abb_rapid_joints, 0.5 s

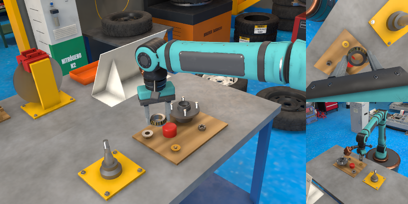R joints -22 11 86 0 83 42, 717 269 147, 0 0 -100, 34 94 0, 55. Camera 31 674 689, 75 -43 -51, -53 -85 -7
MoveAbsJ [-22.4,10.8,86.2,-0.3,82.6,42.3], vmax, fine, tool0;
g_MoveTo 55.2;

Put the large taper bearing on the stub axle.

MoveAbsJ [-32.8,18.9,71.3,0.0,89.4,52.6], vmax, fine, tool0;
g_MoveTo 45.2;
